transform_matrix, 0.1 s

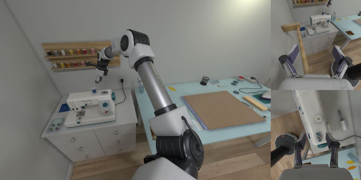R 698 -434 403, 32 19 -93, 50 -86 0, 60. L 514 356 501, 41 -84 -35, -91 -42 -4, 96. Camera 105 -70 844, 44 -64 -63, -82 -57 0
right matrix: 0.800 0.504 0.325 0.698 0.467 -0.864 0.191 -0.434 0.377 -0.002 -0.926 0.403; gripper: 0.060
left matrix: 0.117 -0.905 0.409 0.514 -0.329 -0.424 -0.844 0.356 0.937 -0.036 -0.347 0.501; gripper: 0.096

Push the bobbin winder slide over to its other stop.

done
